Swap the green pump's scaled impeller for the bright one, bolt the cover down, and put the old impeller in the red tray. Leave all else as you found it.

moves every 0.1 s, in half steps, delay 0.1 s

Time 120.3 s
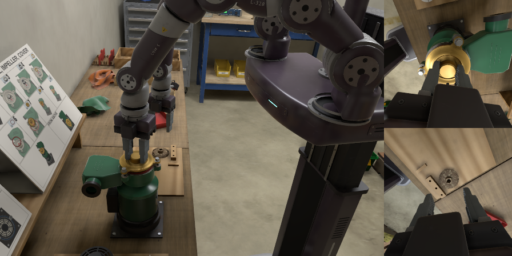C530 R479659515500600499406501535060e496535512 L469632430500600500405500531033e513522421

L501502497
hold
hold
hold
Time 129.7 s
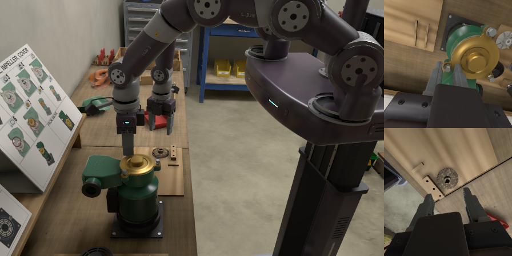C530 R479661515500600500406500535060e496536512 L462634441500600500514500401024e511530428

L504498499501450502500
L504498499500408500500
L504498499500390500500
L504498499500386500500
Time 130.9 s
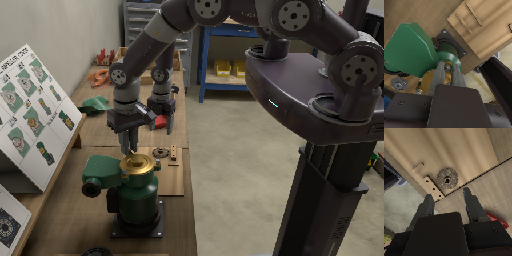C530 R479661515500600500406500535060e496536512 L462634441500600500562500578017e511530428

L504498499500386500500
L504498499500386500500
L502498499500386500500
L501498497500386500500
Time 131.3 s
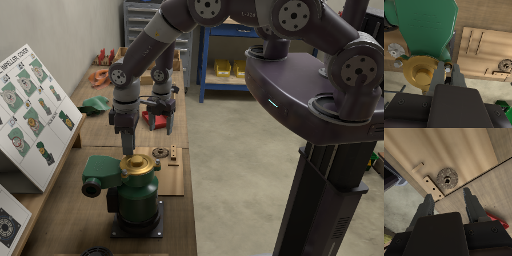C530 R479661515500600500406500535060e496536512 L462634442500600500480500598017e511530428

L503498497500386500500
L504498499500388500500
L502498499500386500500
L502498499498388501500
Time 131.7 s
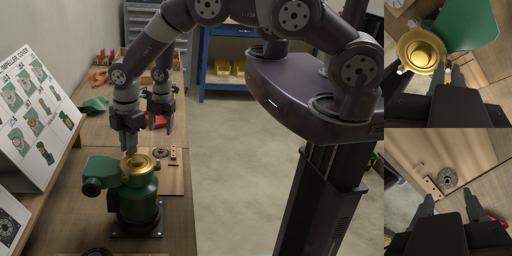C530 R479661515500600500406500535060e496536512 L462634441500600500412500548017e511530428

L504498499498386501500
L504498499500388500500
L501498497500386500500
L501498497500394500500
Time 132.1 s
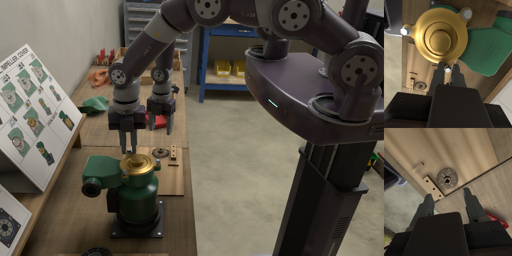C530 R479661515500600500406500535060e496536512 L462634441500600500407500463017e511530428

L504498499500436500500
L504498499498480501483
hold
hold
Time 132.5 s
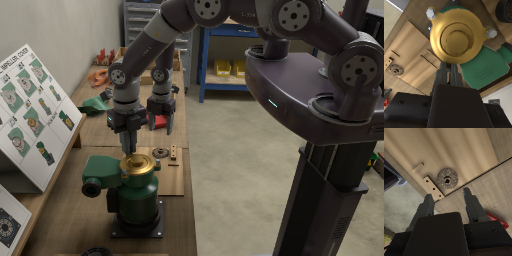C530 R479661515500600500406500535060e496536512 L462634441500600500422500438009e511530428

hold
L502498499501508502500
L502498499503548501500
L502498499502592499500
L502498499500610500500
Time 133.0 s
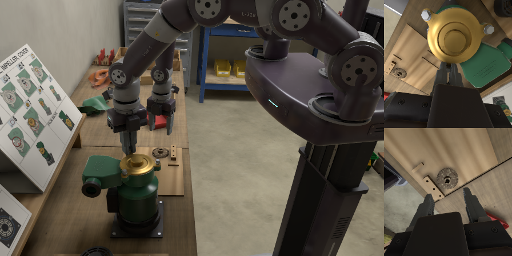C530 R479661515500600500406500535060e495536512 L462634441500600500408500461009e511530428

L502498499502612499500
L502498499502612499500
L504498499502612499500
L504498499502614499500
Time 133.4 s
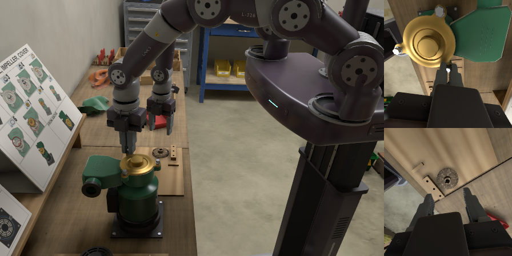C530 R479661515500600500406500535060e496536512 L462634441500600500410500544009e511530428

L504498499500612500500
L504498499500614500500
L504498499502614499500
L504498499502614499500
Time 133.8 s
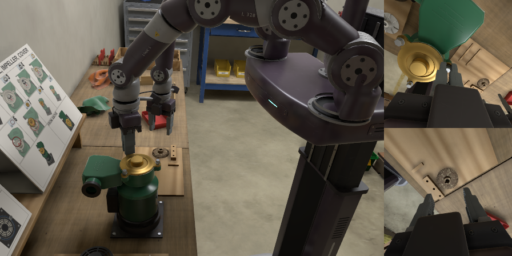C530 R479661515500600500406500535060e496536512 L462634441500600500477500597009e512530428

L504498499502612499500
L504498499500612500500
L504498499500614500500
L503498497502612499500
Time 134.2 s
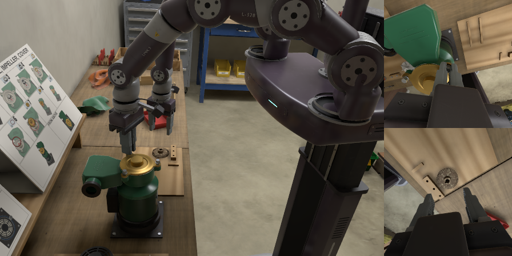C530 R479661515500600500406500535060e496536512 L462634442500600500559500581009e512530428

L503498497502614499500
L503498497500614500500
L503498497501614502500
L503498497503614501500
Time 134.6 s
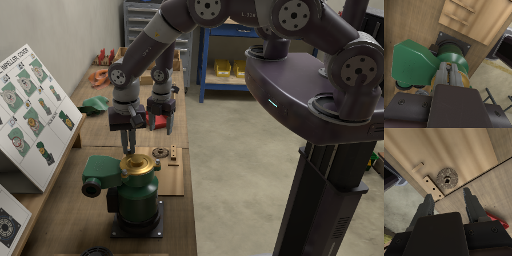C530 R479661515500600500406500535060e496536512 L462634442500600500599500517009e512530428

L503498497500612500500
L503498497500614500500
L501498497500614500500
L501498497501612502500
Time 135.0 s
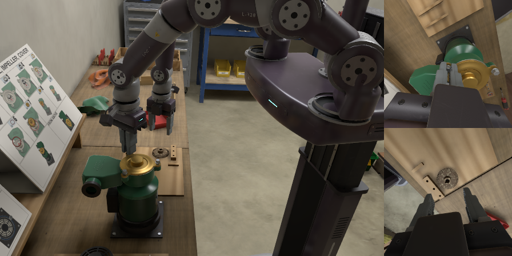C530 R479661515500600500406500535060e496536512 L462634442500600500569500427009e512530428

L501498497503604501500
L501498497500566500500
L501498497500524500500
hold
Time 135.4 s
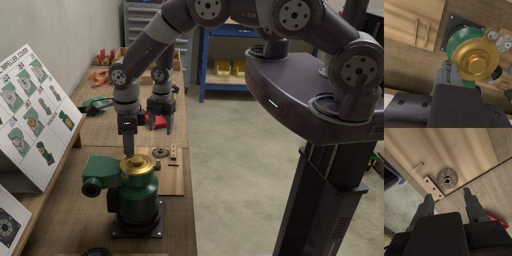C530 R479661515500600500406500535060e496536512 L462634442500600500515500401009e512530428

hold
L501498497500498500514
L501498497500500500508
hold
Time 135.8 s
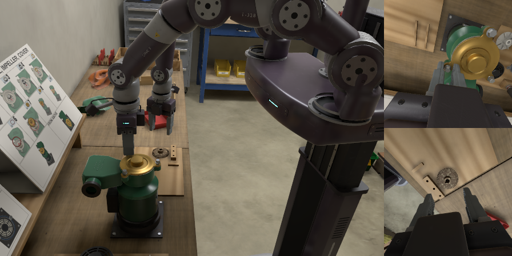C530 R479661515500600500406500535060e496536512 L462634441501600500514500401018e511531427

hold
L504498499501490502500
L504498499501450502500
L504498499500408500500
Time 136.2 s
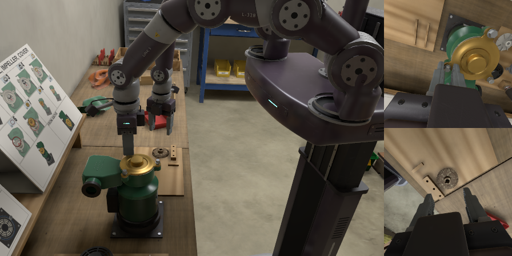C530 R479661515500600500406500535060e496536512 L462634441500600500530500405017e512530427

L502498499499392498500
L502498499498388501500
L504498499498386501500
L504498499500386500500
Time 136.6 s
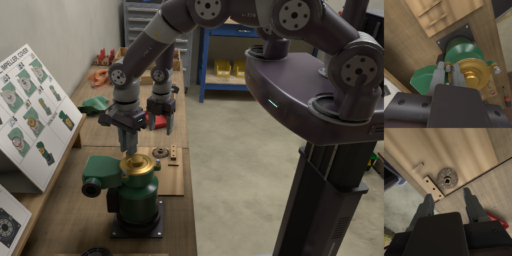C530 R479661515500600500406500535060e495536512 L462634441500600500592500461017e512530428

L504498499500388500500
L501498497500386500500
L501498497500388500500
L504498499499386498500
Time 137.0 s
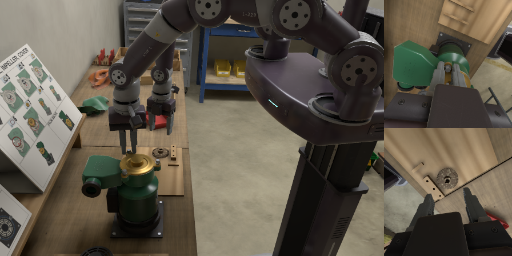C530 R479661515500600500406500535060e496536512 L462634441500600500594500534017e512530428

L504498499499386498500
L502498499500388500500
L502498499498386501500
L504498499498386501500
